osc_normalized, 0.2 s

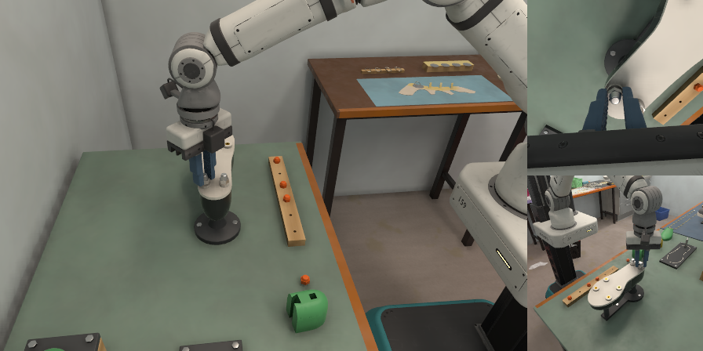R 711 -48 939, 0 0 -100, -72 -69 0, 18. Camera 666 557 1404, -9 -79 -61, -100 9 2

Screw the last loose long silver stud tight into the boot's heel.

[-0.004, -0.002, -0.002, 0.000, 0.002, -0.052, 1.00]
